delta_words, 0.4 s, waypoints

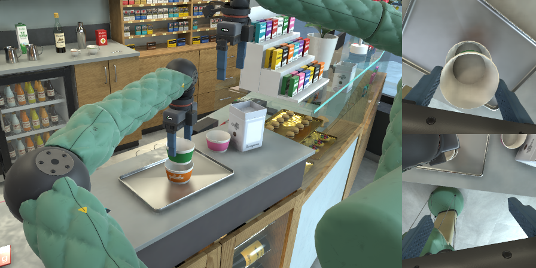R 88 262 904, 0 100 0, 46 0 89, 110. L -40 493 910, 1 100 0, 46 0 89, 76. Camera 609, 2 45 89, 100 -4 0

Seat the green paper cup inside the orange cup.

R right 0 tipaway 0 L left 2 down 11 near 1 close 4
